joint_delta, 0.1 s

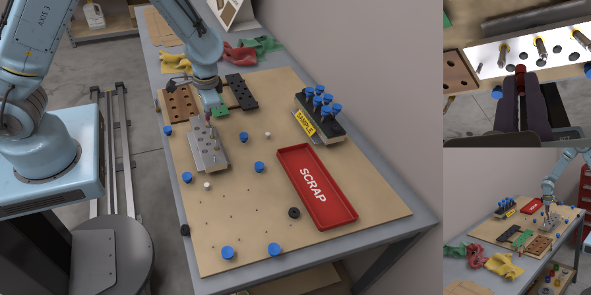R joints 7 33 14 119 -23 35 8, 499 27 146, 0 0 -100, 0 -100 0, 8. Torso joints 530. Base. Camera 368 -617 683, 18 66 -73, 96 -27 -2

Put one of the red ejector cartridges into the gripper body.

R496506492523502466515493 B500500500
